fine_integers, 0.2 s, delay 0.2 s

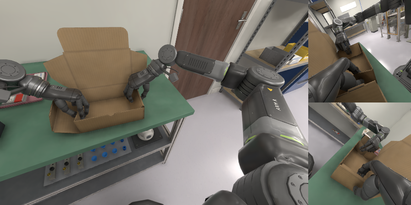R 510 -214 52, 4 14 -99, 20 97 14, 29, tips 15 24 124, 23 68 125, 6 68 125, -10 40 59, -21 39 58. L 521 7 46, -32 -14 -94, 14 97 -20, 0, tips 14 -38 124, 23 -48 125, 6 -52 125, -10 -43 56, -21 -42 51. Base. Head -32 38. Camera 147 -47 444, 56 -41 -72, -52 -85 9
51040,-21377,5203,3128,30898,2206,2899,1506,2396,12379,2336,6792,12507,638,6798,12488,-963,4014,5915,-2144,3903,5795,52099,746,4592,-2504,-28050,2490,0,1392,-3843,12372,2344,-4849,12514,593,-5190,12530,-963,-4298,5603,-2150,-4236,5053,0,0,0,-5520,6633

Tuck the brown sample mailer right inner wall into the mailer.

50876,-22064,4729,3230,31270,34,0,1662,4695,11756,2242,5836,12250,542,5858,12154,-961,4067,6132,-2074,3875,5744,52051,822,4029,-2422,-27889,2518,0,2472,-7151,10668,1791,-3114,11662,452,-3303,11258,-995,-4282,5595,-2146,-4193,5117,1,-13,-5,-5520,6632
